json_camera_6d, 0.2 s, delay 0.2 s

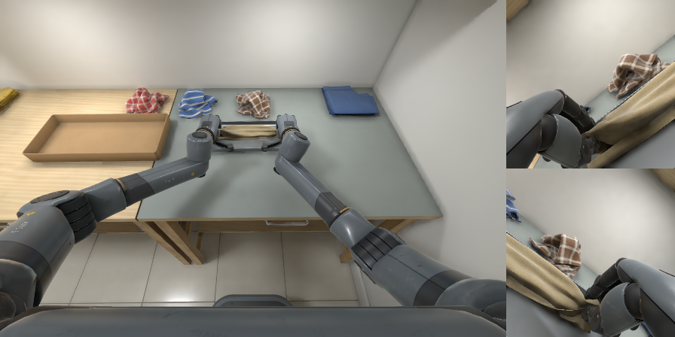R 106 -144 838, 0 14 99, 0 -99 14, 0, tips 18 45 121, 25 59 125, 6 52 122, -14 43 57. L -140 -143 837, 0 14 99, 0 99 -14, 0, tips 19 -45 121, 25 -62 125, 6 -58 124, -14 -43 57. Base. Head 0 54. Camera 629, 0 -58 -81
{"right": {"position": [0.106, -0.144, 0.838], "rotation": [-1.000, -0.003, 0.000, 0.003, -0.991, 0.137], "gripper": 0.000, "thumb": [0.018, 0.045, 0.121], "index": [0.025, 0.059, 0.125], "middle": [0.006, 0.052, 0.122], "ring": [-0.014, 0.043, 0.057]}, "left": {"position": [-0.140, -0.143, 0.837], "rotation": [1.000, -0.002, -0.003, 0.001, 0.990, -0.139], "gripper": 0.000, "thumb": [0.019, -0.045, 0.121], "index": [0.025, -0.062, 0.125], "middle": [0.006, -0.058, 0.124], "ring": [-0.014, -0.043, 0.057]}, "base": [0.000, 0.000, 0.000], "head": [0.000, 0.949]}

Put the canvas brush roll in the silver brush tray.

{"right": {"position": [0.106, -0.134, 0.836], "rotation": [-1.000, -0.003, 0.000, 0.003, -0.989, 0.149], "gripper": 0.000, "thumb": [0.021, 0.072, 0.105], "index": [0.023, 0.038, 0.116], "middle": [0.006, 0.040, 0.115], "ring": [-0.013, 0.043, 0.057]}, "left": {"position": [-0.140, -0.132, 0.834], "rotation": [1.000, -0.002, -0.003, 0.001, 0.988, -0.152], "gripper": 0.000, "thumb": [0.022, -0.070, 0.107], "index": [0.023, -0.041, 0.117], "middle": [0.006, -0.042, 0.116], "ring": [-0.013, -0.043, 0.057]}, "base": [0.000, 0.000, 0.000], "head": [0.000, 0.950]}
